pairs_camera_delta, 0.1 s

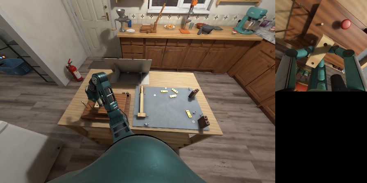R -271 75 666, -1 62 78, 100 3 -2, 39, tips 0 -31 152, 23 14 151, -22 13 151. Base. Head 4 51. Camera 695, 0 -63 -78

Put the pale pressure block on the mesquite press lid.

position x=+0 y=-1 z=+0 rotation rx=-0.1 ry=+0.1 rz=+0.2 grip=-15 thumb thumb_x=+0 thumb_y=+11 thumb_z=-4 index index_x=-1 index_y=-7 index_z=-2 middle middle_x=+1 middle_y=-7 middle_z=-1 | base forward=+0 left=+0 turn_left=+0.0
